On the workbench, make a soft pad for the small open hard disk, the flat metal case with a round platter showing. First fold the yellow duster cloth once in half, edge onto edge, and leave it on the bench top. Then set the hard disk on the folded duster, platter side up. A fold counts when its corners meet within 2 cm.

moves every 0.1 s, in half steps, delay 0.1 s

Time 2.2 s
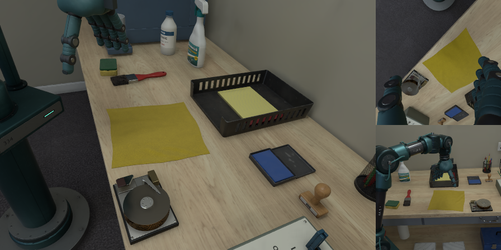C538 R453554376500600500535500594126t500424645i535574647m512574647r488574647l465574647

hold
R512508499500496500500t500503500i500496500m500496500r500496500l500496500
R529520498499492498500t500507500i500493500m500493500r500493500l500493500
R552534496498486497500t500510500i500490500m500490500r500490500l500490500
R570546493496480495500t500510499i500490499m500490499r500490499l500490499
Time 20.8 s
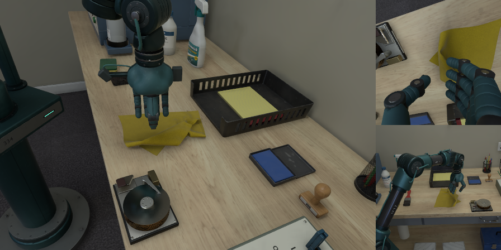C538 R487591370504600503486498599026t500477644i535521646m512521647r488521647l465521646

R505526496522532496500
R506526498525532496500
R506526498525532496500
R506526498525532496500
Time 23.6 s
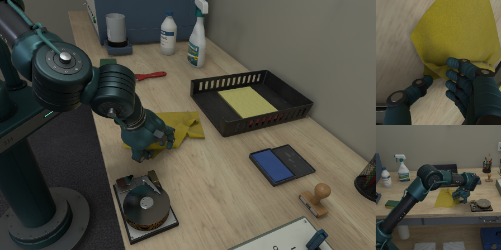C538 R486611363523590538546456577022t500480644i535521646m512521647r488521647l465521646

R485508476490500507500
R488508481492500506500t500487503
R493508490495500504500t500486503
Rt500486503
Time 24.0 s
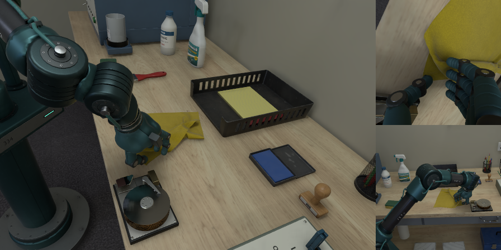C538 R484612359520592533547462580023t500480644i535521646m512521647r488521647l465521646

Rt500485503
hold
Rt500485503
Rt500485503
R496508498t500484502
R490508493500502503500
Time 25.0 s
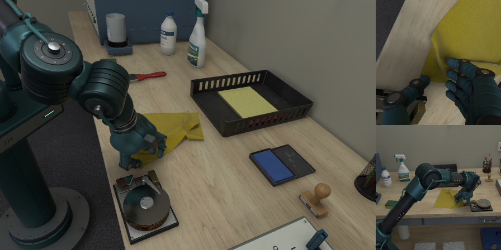C538 R481611356519593531548464580028t500475644i535521646m512521647r488521647l465521646

R478510487498504504500t500505499i500498499m500497499r500497499l500498499
R477510490498502504500t500506498i500497499m500496499l500497499
R480506490497502502500t500503500l500498500
Rt500499501i500499500m500499500r500499500
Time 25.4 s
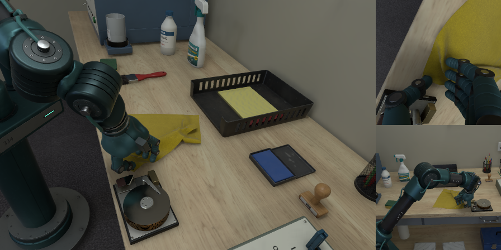C538 R477612354518594528550466580018t500482642i535519646m512518646r488518646l465519646

hold
hold
R498480501t500496501
R498460501498498501500
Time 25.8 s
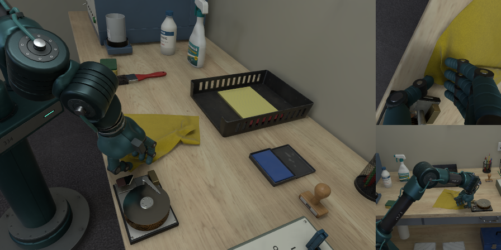C538 R476611353518594528551467580018t500481643i535519646m512518646r488518646l465519646

R497454502496490501500t500497501
R495466504494480502500t500496502i500502501m500503501r500503501l500502501
R494478505491472502500
R495484504488466501500t500498501m500503500l500502500
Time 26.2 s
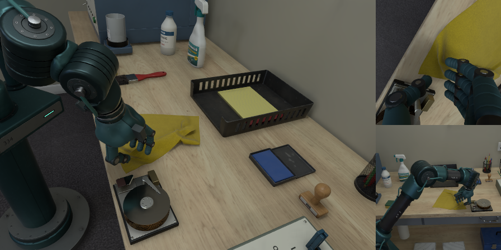C538 R475604354514596525541471586024t500478644i535520646m512520647r488519647l465520647

R495486506486462501500
R492486506484462502500r500501500
R492486506484462502500
R492486506487462502500
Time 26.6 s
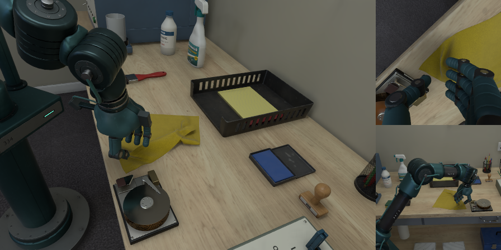C538 R473601355508598518517481597025t500477644i535521647m512521646r488521647l465521646

R493486508487462502500
R492486506486462501500
R493488508484462502500
R490488507484462502500
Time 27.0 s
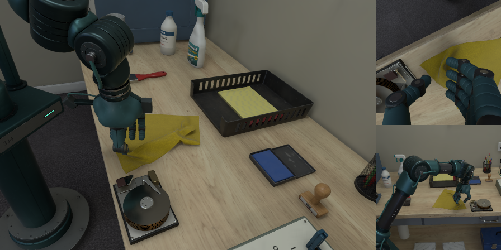C538 R472599356503599510491490599026t500477644i535521647m512521646r488521647l465521646

R492486509487464502500
R492488506487466502500
R494490505488472501500
R495492504491480502500
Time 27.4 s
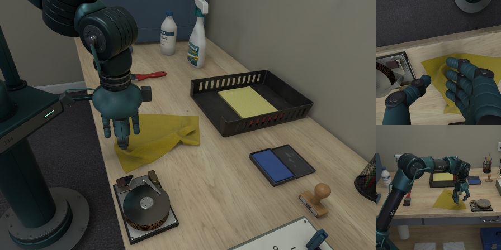C538 R470596357500600502468498595026t500477644i535521647m512521646r488521647l465521646

R498496501496490501500
R498500501498496501500
R500500500
hold
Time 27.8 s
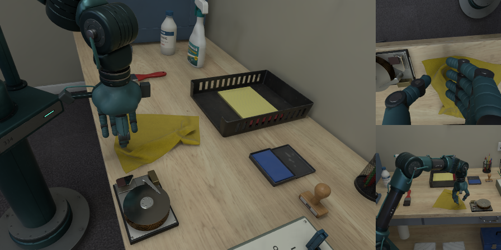C538 R470596357500600500464500593026t500477644i535521647m512521646r488521647l465521646

hold
R502504499502508499500t500501500r500499500
R503506498504516499500t500504499i500498500m500499500r500498500l500499500
R506510495507526500500t500501500
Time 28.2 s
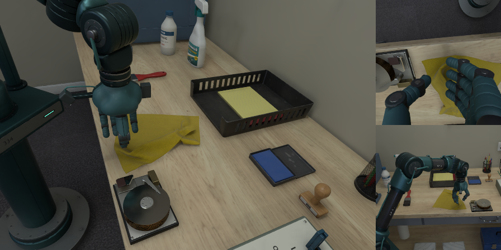C538 R470596357500600501468499595025t500478644i535520647m512521646r488520647l465521646

R508512494510534500500t500502500i500499500
R507514492512538499500t500500501m500498500l500499500
R507514492512538499500t500499500l500499500
R508514491512538499500t500499500
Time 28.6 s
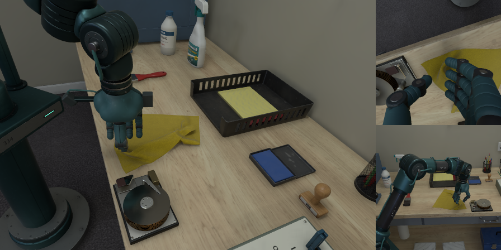C538 R471599356502600508493492599022t500479645i535519647m512519646r488519647l465520646

R510514493512538499500
R507514492510538497500
R508516494510538497500
R508516494512540499500
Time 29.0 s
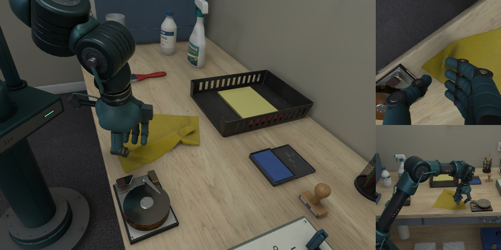C538 R473602355506599514519485597023t500478644i535519647m512519646r488519647l465519646

R508514494512540499500
R506512495512538499500
R504514495510536500500
R504520495507530500500
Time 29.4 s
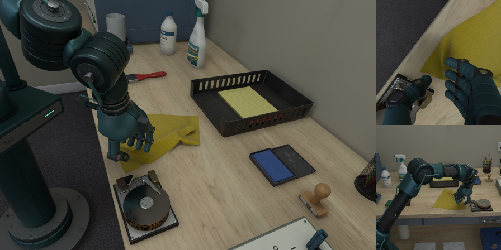C538 R475605354510598519544478587023t500478644i535519647m512519646r488519647l465519646

R505528496503522500500
R505532496498516501500
R504532499497512502500
R503526500492508503500
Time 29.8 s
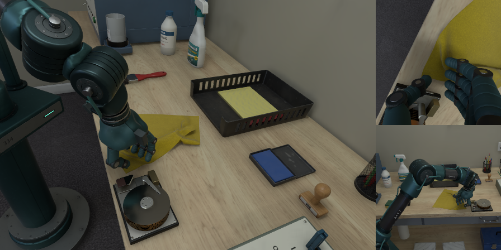C538 R476611353512598518555478581023t500478644i535519647m512519646r488519647l465519646

R501520502490506507500
R502512503483502510500
R502512503479500516500
R504510505479500516500t500499501
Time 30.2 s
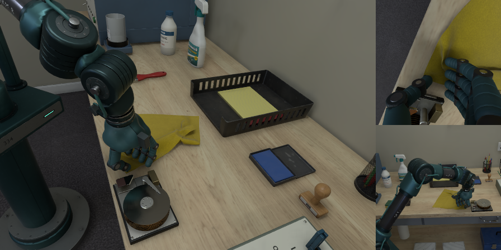C538 R476613353506600508558490581021t500480644i535519647m512519646r488519647l465519646

R502508503482500513500
Rt500498501
Rt500497501
hold
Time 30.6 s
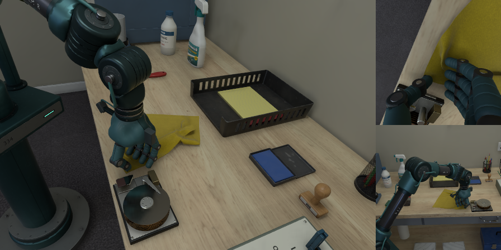C538 R476613353500600500558499581021t500480644i535519647m512519646r488519647l465519646

Rt500497501
Rm500501501
R501506502t500502501i500497500m500498501r500497500l500497500
Rt500504500i500495500m500496500r500495500l500496500
R501508504i500495500m500495500l500496500
R502508506t500505500i500495500m500495500r500495500l500496500
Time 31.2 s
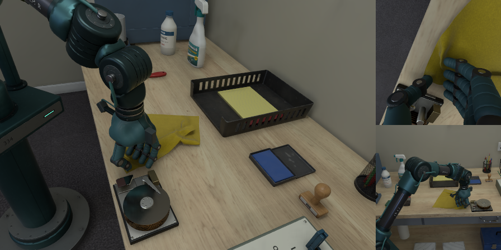C538 R476613354500600500558500581016t500481644i535515647m512515646r488515646l465516646

R502506506t500505500i500495500m500496500r500495500l500496500
R504506505i500495500m500496500r500496500l500496500
R504506505t500504500i500495500m500496500r500495500l500495500
R504506505t500504500i500495500m500496500r500495500l500495500
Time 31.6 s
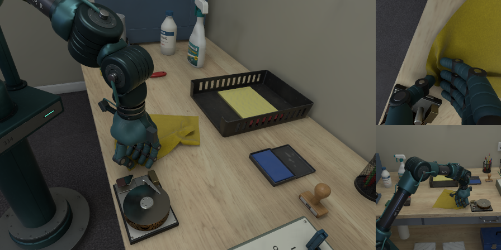C538 R477613355500600500558500581006t500485644i535510647m512510646r488509646l465511646

R502506506t500504500i500495500m500496500r500496500l500495500
R502506506t500504500i500495500r500495500l500495500
Rt500504500i500495500m500496500r500495500l500495500
Rt500504500i500495500r500495500l500495500
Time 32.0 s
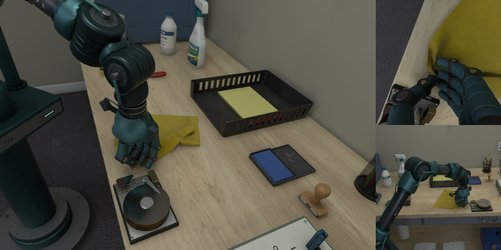C538 R478613356500600500558500581000t500489644i535504647m512506646r488504647l465506647

Rt500504500i500496500m500496501r500496500l500495500
Rt500499500l500496500
R500508500m500495500r500499500
Rt500504498i500498499m500499499r500497499
Rt500508497i500498499m500498499r500496498l500499499
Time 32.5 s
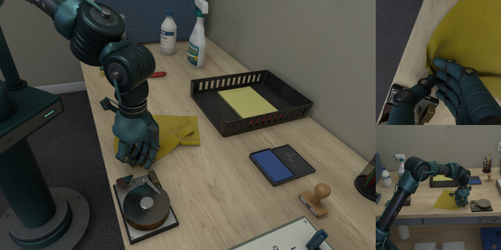C538 R478613356500600500558500581000t500488645i535500646m512504647r488503647l465500647

Rt500511496i500497498m500498498r500495498l500498498
R500502503500498500500
R504484509498492497500
R509464516496486495500i500499500
R514446519494482492500
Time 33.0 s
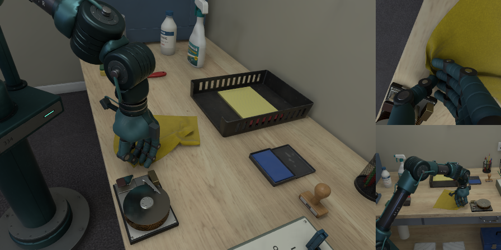C538 R479610357502600499554500584000t500490644i535498645m512504646r488504648l465499645

R516442521494482492500
R514444525491478492500
R513448528491474492500
R511454532488470491500
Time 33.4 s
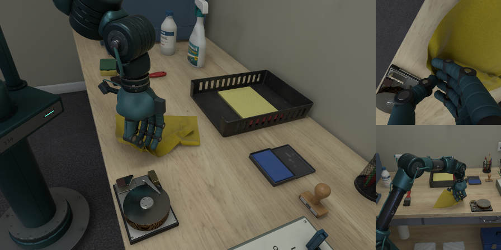C538 R482599362509599494541502591000t500490644i535497645m512505646r488504648l465499645

R511460534487466490500
R510464537486464488500
R510470537483464488500
R508476537482464489500
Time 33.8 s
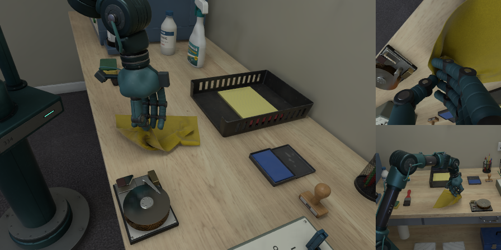C538 R484592369519598488518509598000t500490644i535497645m512505646r488504648l465499645

R505482536481464492500
R502488536482466493500
R501492534482468493500
R500494527485474494500
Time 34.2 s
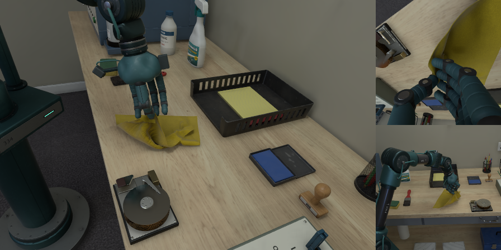C538 R485589376528594481496521598000t500491644i535497645m512505646r488504648l465499645

R500496517489482496500
R500498507
hold
hold
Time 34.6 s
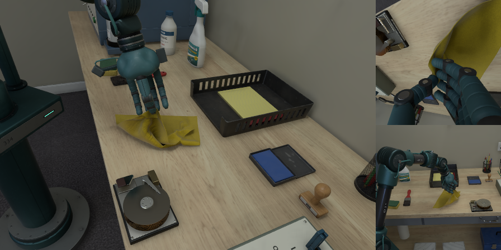C538 R485588378531593479488525596000t500491644i535497645m512505646r488504648l465499645

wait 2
R499500508494492499500
R496502515489486498500
R494502525483478498500
R492506529479472498500
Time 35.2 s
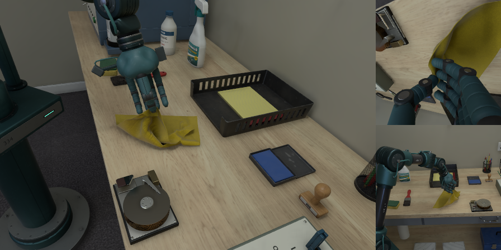C538 R484589381534591476480532593000t500491644i535497645m512505646r488504648l465499645

R491504532478470497500
R491506532475468496500
R490506533475468496500
R488506534475468496500
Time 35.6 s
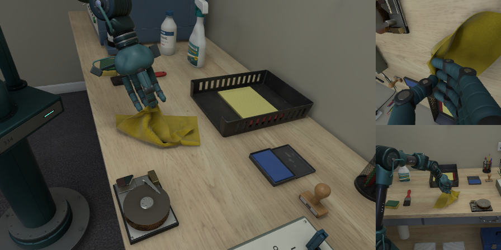C538 R483590387542585470462547580000t500491644i535497645m512505646r488504648l465499645

R484510532476470498500
R480518533479472498500
R468530531480476500500
R458538531480480500500
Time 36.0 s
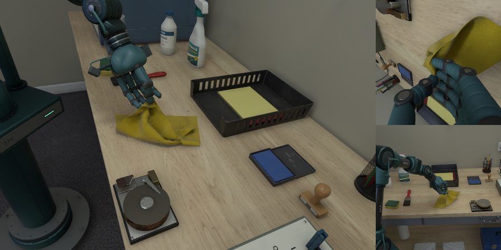C538 R478593393550580466449559563000t500491644i535497645m512505646r488504648l465499645

R454544529483484500500
R456540525486486501500
R459538518488490501500
R462534516491492502500
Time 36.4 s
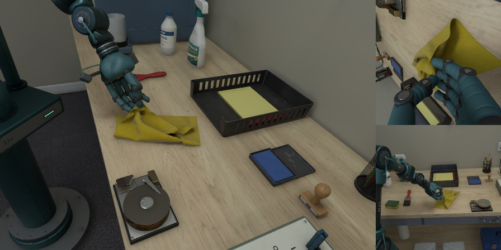C538 R470601398553576462443565550000t500491644i535497645m512505646r488504648l465499645

R465532514494494502500
R465530514494494502500
R467530512496494501500
R470526510496496501500
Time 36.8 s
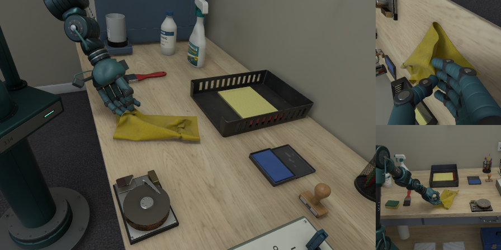C538 R463607401554575462440566545000t500491644i535497645m512505646r488504648l465499645

R482516506
R492506503498498501500
hold
hold
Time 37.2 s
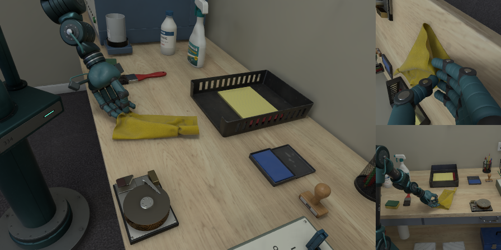C538 R460609402554574461439567543000t500491644i535497645m512505646r488504648l465499645

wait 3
R502500499505500506500t500505497i500503500m500498499r500497498l500503501
R502502499510500513500t500497499i500512502m500506500r500505499l500511502
R502502496516500521500t500489500i500520502m500512500r500514499l500519502
R500502497519500526500t500486501i500516501m500515500r500511499l500515501
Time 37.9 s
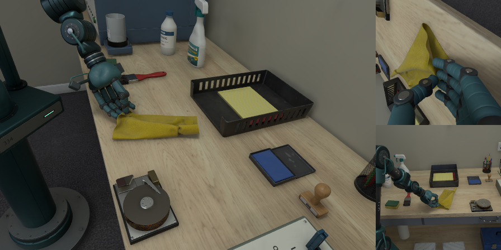C538 R460610402550579464435561546000t500490643i535504646m512507646r488507647l465504646

R502500496523500530500t500487501i500513500r500513500l500513500
R502500496524500532500t500492501i500508500r500507500
R502502496524500532500t500496500l500505500
R501502494522500533500
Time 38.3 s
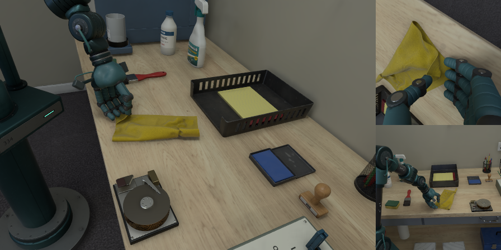C538 R460610401532592477425539553024t500478644i535519647m512520646r488520647l465519646

R502502496521500532500
R499500496522500529500
R489498498517500522500
R477492500511500514500
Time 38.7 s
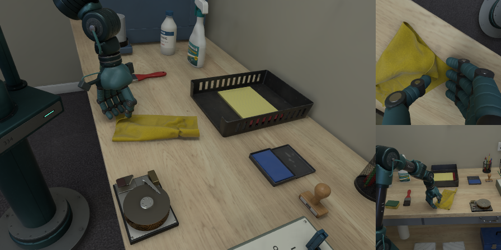C538 R460610401512599491419514557026t500477644i535521647m512521647r488521647l465521646

R466484505
R458478507
R461468514501500502500
R474460519
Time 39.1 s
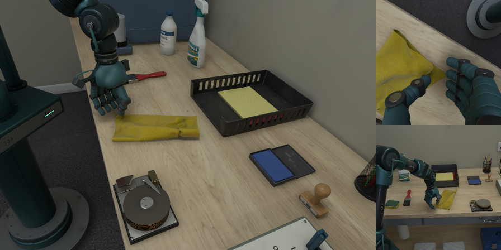C538 R452607402508600494419509558026t500477644i535521647m512521647r488521647l465521646

R508454527
R537450532
R555452533
R562454533
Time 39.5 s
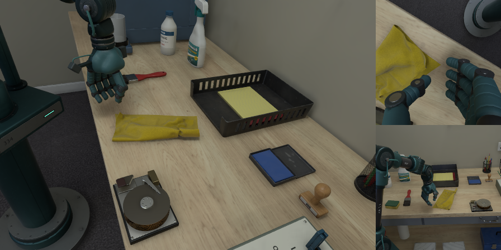C538 R455597407507600495419509558026t500477644i535521647m512521647r488521647l465521646

R576468528501504502500
R587480522502508503500
R598494517505510504500
R600500513506510505500
